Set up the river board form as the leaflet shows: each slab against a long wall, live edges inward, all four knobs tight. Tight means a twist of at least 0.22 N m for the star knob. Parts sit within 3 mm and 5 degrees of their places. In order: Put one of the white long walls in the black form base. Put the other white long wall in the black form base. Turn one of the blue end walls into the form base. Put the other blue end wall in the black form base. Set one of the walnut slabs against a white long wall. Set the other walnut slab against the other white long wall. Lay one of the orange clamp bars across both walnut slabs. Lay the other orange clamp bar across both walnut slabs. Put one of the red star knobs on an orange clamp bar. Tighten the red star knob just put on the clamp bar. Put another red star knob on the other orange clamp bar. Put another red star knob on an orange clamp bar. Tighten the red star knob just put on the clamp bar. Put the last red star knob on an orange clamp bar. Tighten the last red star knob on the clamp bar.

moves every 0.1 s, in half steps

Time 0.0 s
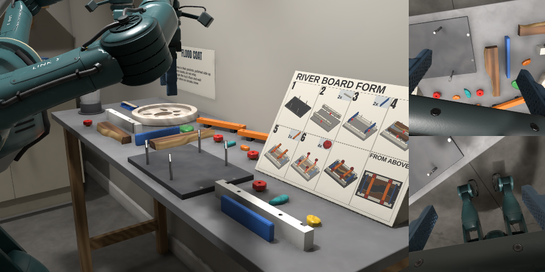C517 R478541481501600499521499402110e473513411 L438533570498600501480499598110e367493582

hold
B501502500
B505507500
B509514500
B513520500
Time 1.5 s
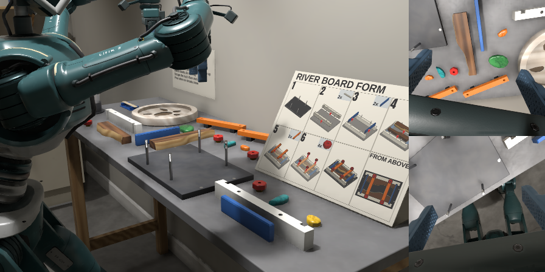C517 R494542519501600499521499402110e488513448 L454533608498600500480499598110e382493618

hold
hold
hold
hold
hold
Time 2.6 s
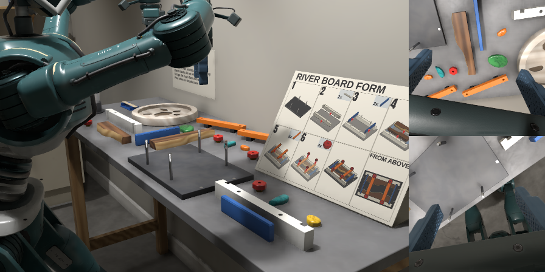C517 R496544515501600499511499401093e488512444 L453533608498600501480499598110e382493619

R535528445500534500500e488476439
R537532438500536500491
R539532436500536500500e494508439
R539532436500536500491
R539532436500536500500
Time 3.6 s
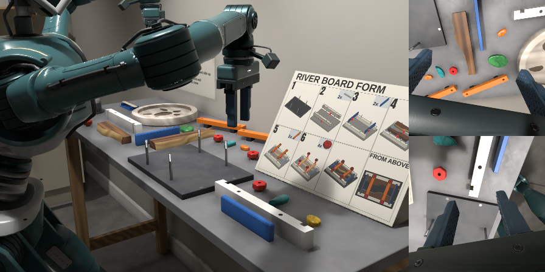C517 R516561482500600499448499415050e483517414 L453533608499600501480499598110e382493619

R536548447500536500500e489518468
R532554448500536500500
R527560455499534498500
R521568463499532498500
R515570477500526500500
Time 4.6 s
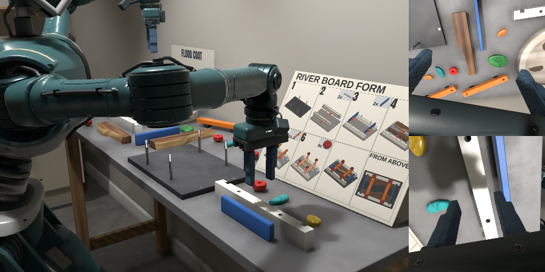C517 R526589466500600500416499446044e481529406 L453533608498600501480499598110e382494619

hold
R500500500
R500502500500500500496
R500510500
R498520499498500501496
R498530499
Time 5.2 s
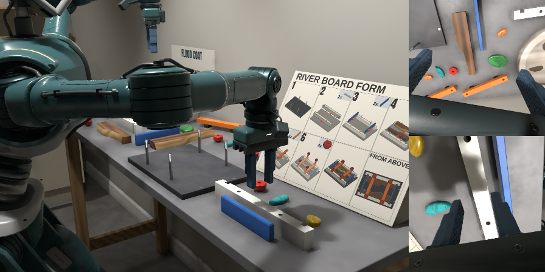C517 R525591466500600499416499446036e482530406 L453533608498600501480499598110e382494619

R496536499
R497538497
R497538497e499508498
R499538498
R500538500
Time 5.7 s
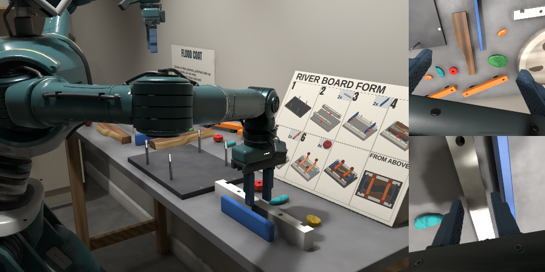C517 R525602465500600499416499446036e482533406 L453533608498600501480499598110e382494619

R501534502
R501524502
R501512502
R500504500
hold
hold
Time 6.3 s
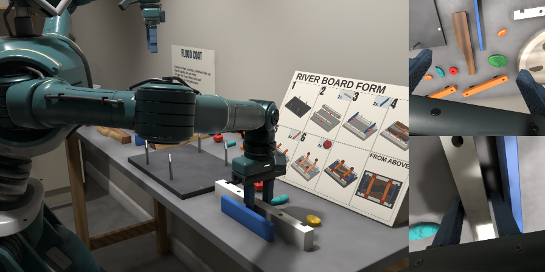C517 R525608466500600499416499446036e482536407 L453533608498600501480499598110e382494619

R500500500500498500464
hold
hold
hold
hold
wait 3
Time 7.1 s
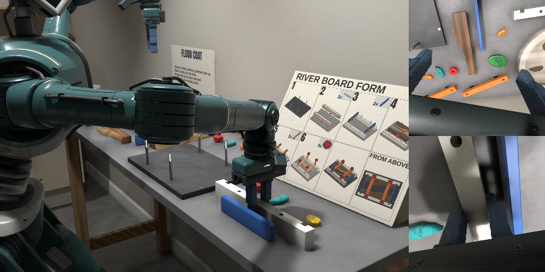C517 R525608465500600499416499445025e482536407 L453533608498600501480499598110e382494619

R500492500
R498482501
R500464500
R500450500
R500434500
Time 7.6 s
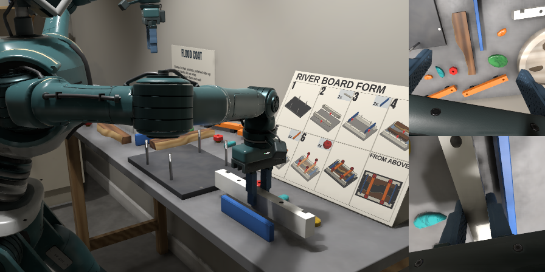C517 R525599465500600499416499445025e482533406 L454533608498600501480499598110e382494619

R498426501
R495420505
R487420512
R472430528
R458446544e505468517
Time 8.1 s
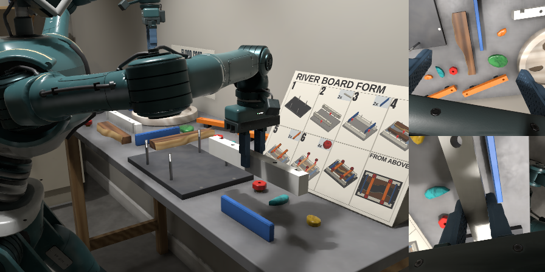C517 R520579470500600499416499445025e481525406 L454532608498600501480499598110e382494619

R448466555500502500500
R443482559
R442494561
R442496563
R440498564
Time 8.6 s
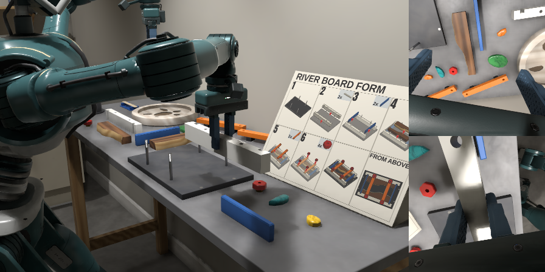C517 R506576485500600499416499446025e484521414 L454533608498600501480499598110e382493619

R438498562e512484544
R438498562
R440500562
R442500561
R440500562
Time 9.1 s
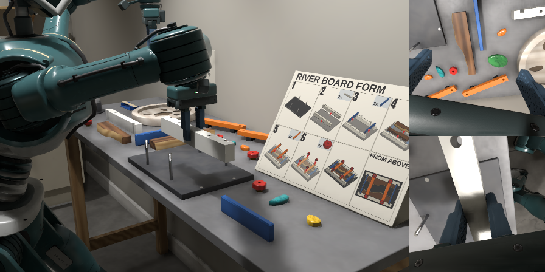C517 R488576504500600499416499446025e488518428 L454532608498600501480499598110e382494619

R438500562
R438500562
R440500562
R440500564e497486573
R444500561
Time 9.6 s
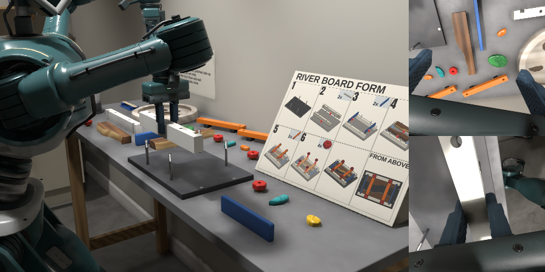C517 R471576521500600498416499446025e489515447 L454532608498600501480499598110e382493619

R450504553
R465518538
R480530524
R492530510
R499520502
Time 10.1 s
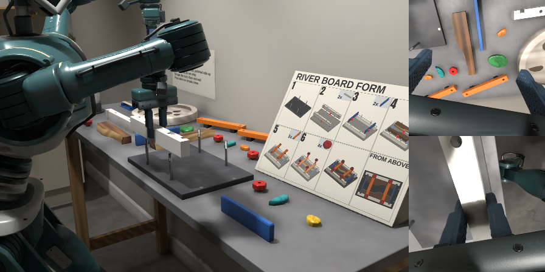C517 R464583529500600499416499446025e488517459 L454533608498600501480499598110e382493619

R499510498
hold
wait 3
R500500500
R499504498500498500500
R499508498
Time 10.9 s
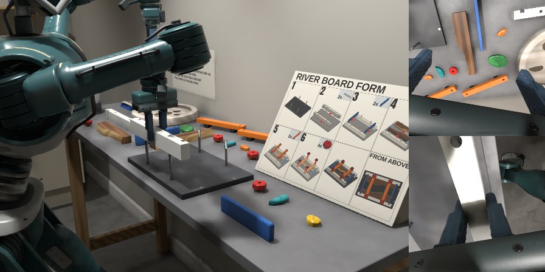C517 R464584528500600499416499445025e488518459 L453533608498600501480499598110e382493619

R500510500
R500510500
R500510500
R500510500
R498510501
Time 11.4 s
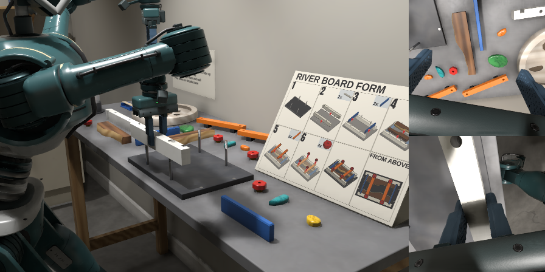C517 R464587528500600499416499445025e488520459 L453533608498600501480499598110e382493619

R499508502
R501508502
R502510499
R502510499
R500508500
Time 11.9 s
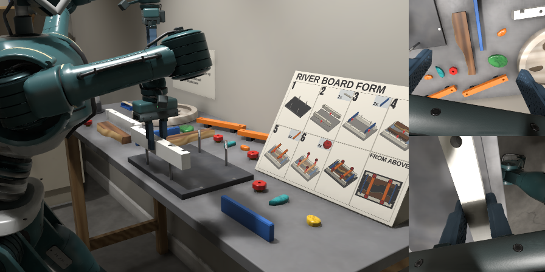C517 R464590528500600499416499445025e489521460 L453533608498600501480499598110e382493619

R500508500
R500508500
R500508500
R500510500
R499510498
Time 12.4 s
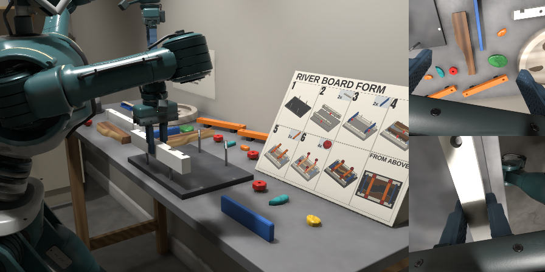C517 R464593528500600499416499445025e489523460 L453533608498600501480499598110e382493619

R500508500
R500508500
R500510500
R500510500
R500510500
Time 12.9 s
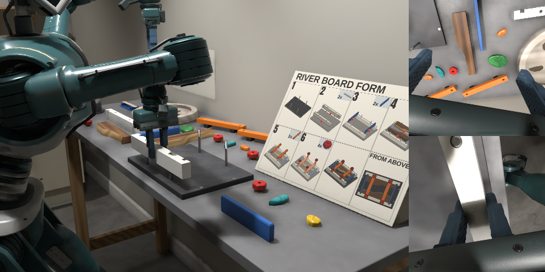C517 R464596528500600499416499445025e489524460 L453533608498600501480499598110e382493619

R500510500
R498510501
R500508500
R499508498
R499510498
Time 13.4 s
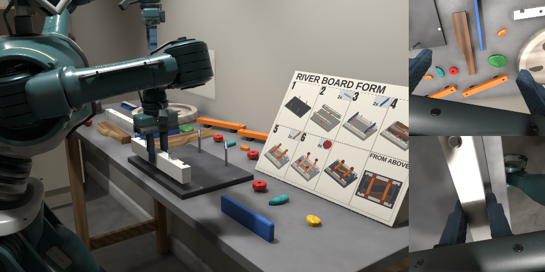C517 R464599528500600499416499445025e489526461 L453533608498600501480499598110e382493619

R500510500
R500508500
R500508500
R500508500
R501508502
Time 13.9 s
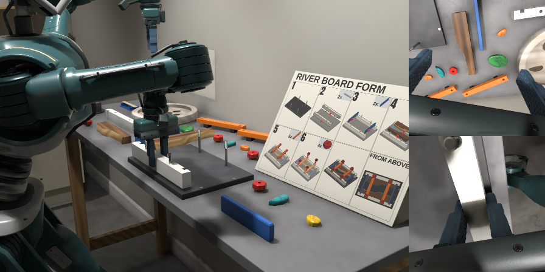C517 R464602528500600499416499445025e489527461 L453533608498600501480499598110e382493619

R500510500
R499510498
R499506498
hold
hold
R500498500
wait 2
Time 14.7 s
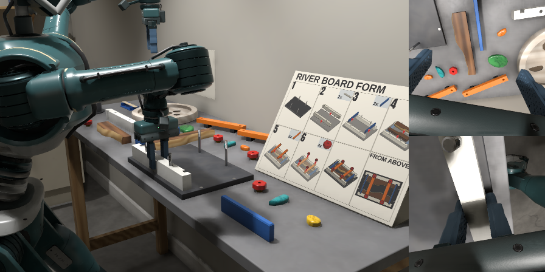C517 R464604528500600499416499445025e490528461 L454533608498600501480499598110e382493619

hold
R500500500500500500515
hold
hold
hold
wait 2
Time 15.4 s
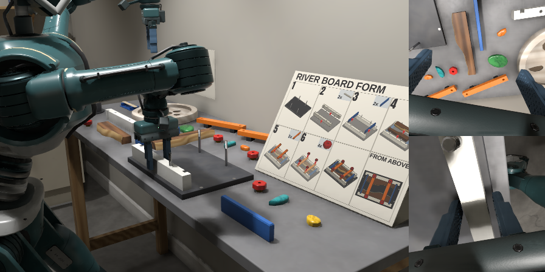C517 R464604528500600499416499445040e490528461 L453533608498600501480499598110e382493619

R498494501
R498486501
R500468500
R502450501
R500432500
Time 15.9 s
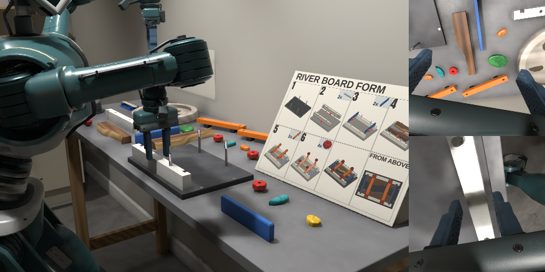C517 R464597528500600499416499445040e489525460 L453533608498600501480499598110e382493619

R501422496
R514424482
R528434466
R543458445
R554482430
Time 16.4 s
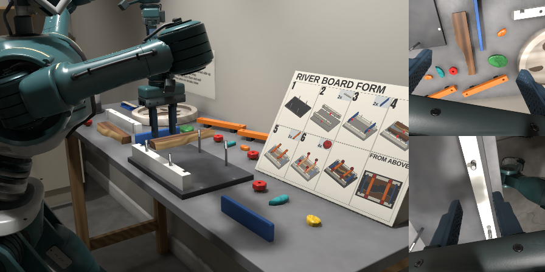C517 R472579519500600499416499445040e489517449 L453533608498600501480499598110e382493619

R557496425
R554502423
R557502425e490504418
R558502424499500498503
R557500425
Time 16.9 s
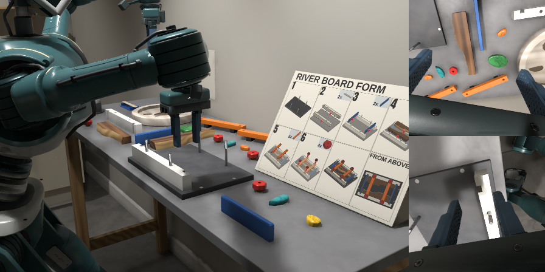C517 R487579498500600499416500445043e487518425 L453533608499600501480499598110e382494619

R553502426498502501496
R553502426
R555502425500500500497
R557502425
R558502424e474506449
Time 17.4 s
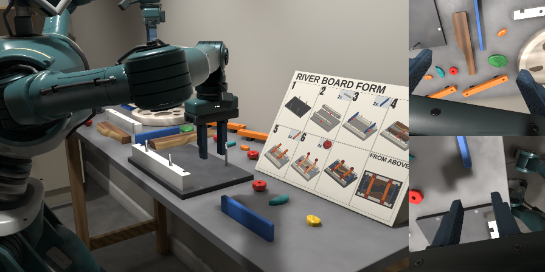C517 R502579477500600500416500445036e481523407 L453532608499600501480499598110e382494619

R557502425
R557504427
R553520434
R545534444
R529544463
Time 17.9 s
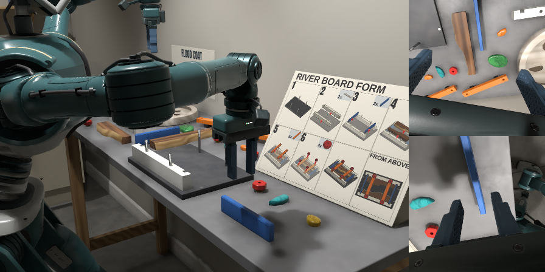C517 R516584459500600499416499446036e475527397 L454533608498600501480499598110e382493619

R515546479
R506538490
R501526496
hold
hold
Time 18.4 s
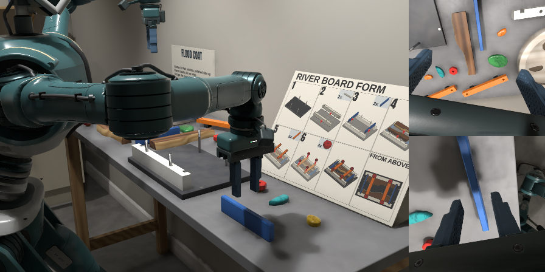C517 R517592457500600499416499445036e475530396 L453533608498600501480499598110e382493619

R500500500
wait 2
L499500502
L498502509500502500500
L497506519501506498500e490502501
L493508529501510498500e483502498
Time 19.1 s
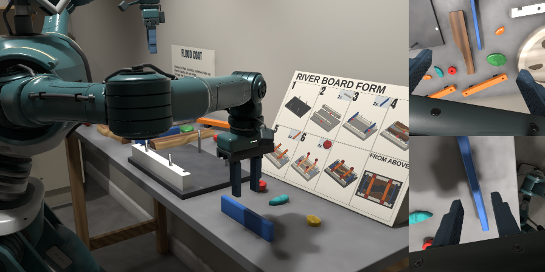C517 R517592457500600499416499445036e475530396 L453533611499600501483499599110e381494620

L489510536501512498500e481506499
L487514545501514498500e477508500
L483518554503518497500e473510501
L479522561503520497500e471512501
L474526565503522497500e467516501
